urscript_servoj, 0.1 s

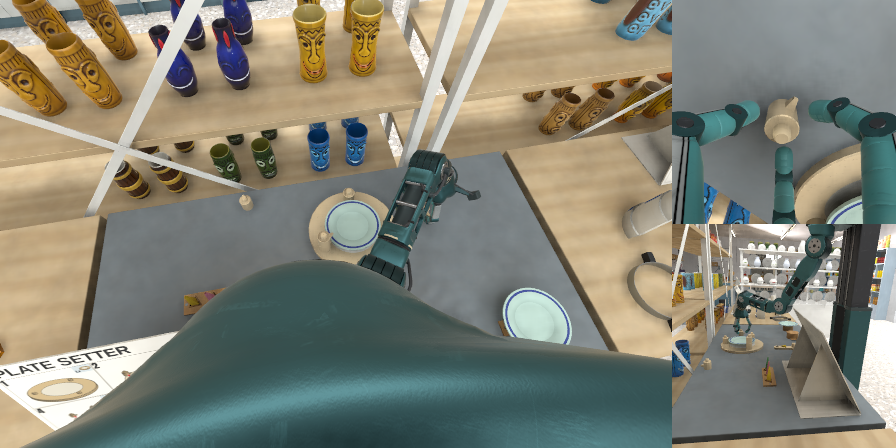R joints 36 26 77 -20 -68 -150, 467 -324 35, 0 0 -100, -43 90 0, 51, tips 0 -34 152, 29 17 152, -29 17 152. Torso joints 681. Base. Camera 92 -11 775, 44 -8 -89, -17 -99 0
servoj([0.6292, 0.4469, 1.3475, -0.3416, -1.1828, -2.6109])
rq_move(167)
set_thumb([0.000, -0.034, 0.152])
set_index([0.029, 0.017, 0.152])
set_middle([-0.029, 0.017, 0.152])
set_torso([0.681])
set_base([0.000, 0.000, 0.0000])

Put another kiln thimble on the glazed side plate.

servoj([0.6284, 0.4430, 1.3426, -0.3435, -1.1725, -2.6062])
set_thumb([0.000, -0.033, 0.152])
set_index([0.029, 0.016, 0.152])
